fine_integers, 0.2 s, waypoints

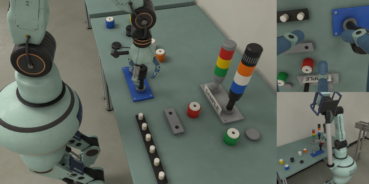R 312 -44 173, 0 0 -100, 57 82 1, 64, tips 0 -40 146, 35 20 146, -35 20 146. Base. Camera 134 -693 804, 17 66 -73, 97 -24 1
31176,-4393,17327,9334,29986,86,6426,0,-4028,14596,3484,2014,14636,-3456,1986,14601,0,0,0

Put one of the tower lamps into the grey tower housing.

30338,-7939,14047,9736,29854,-58,6412,0,-4038,14594,3478,2023,14636,-3442,1967,14603,-5,12,0
